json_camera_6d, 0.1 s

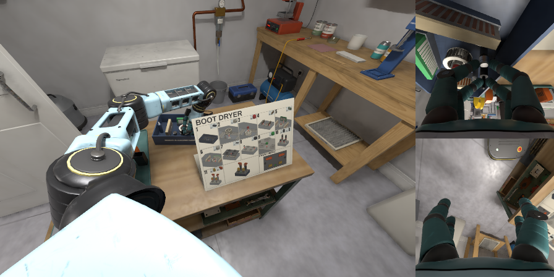R 414 201 210, 0 67 75, -74 -50 45, 112, tips 19 -66 131, 19 66 131, -19 66 131, -19 -66 131. L -98 -37 747, -41 70 59, 30 71 -64, 14, tips 19 14 131, 19 -16 131, -19 -10 129, -19 9 129. Base. Head 42 48. Camera 604, 0 -67 -75
{"right": {"position": [0.414, 0.201, 0.210], "rotation": [-0.671, 0.552, -0.495, -0.742, -0.500, 0.447], "gripper": 0.112, "thumb": [0.019, -0.066, 0.131], "index": [0.019, 0.066, 0.131], "middle": [-0.019, 0.066, 0.131], "ring": [-0.019, -0.066, 0.131]}, "left": {"position": [-0.098, -0.037, 0.747], "rotation": [0.863, 0.084, 0.498, 0.297, 0.713, -0.635], "gripper": 0.014, "thumb": [0.019, 0.014, 0.131], "index": [0.019, -0.016, 0.131], "middle": [-0.019, -0.010, 0.129], "ring": [-0.019, 0.009, 0.129]}, "base": [0.000, 0.000, 0.000], "head": [0.734, 0.839]}

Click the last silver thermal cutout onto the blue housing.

{"right": {"position": [0.414, 0.201, 0.210], "rotation": [-0.671, 0.552, -0.495, -0.741, -0.500, 0.447], "gripper": 0.112, "thumb": [0.019, -0.066, 0.131], "index": [0.019, 0.066, 0.131], "middle": [-0.019, 0.066, 0.131], "ring": [-0.019, -0.066, 0.131]}, "left": {"position": [-0.098, -0.037, 0.747], "rotation": [0.863, 0.085, 0.498, 0.296, 0.713, -0.636], "gripper": 0.000, "thumb": [0.019, 0.010, 0.130], "index": [0.019, -0.010, 0.129], "middle": [-0.019, -0.010, 0.129], "ring": [-0.019, 0.009, 0.129]}, "base": [0.000, 0.000, 0.000], "head": [0.734, 0.839]}
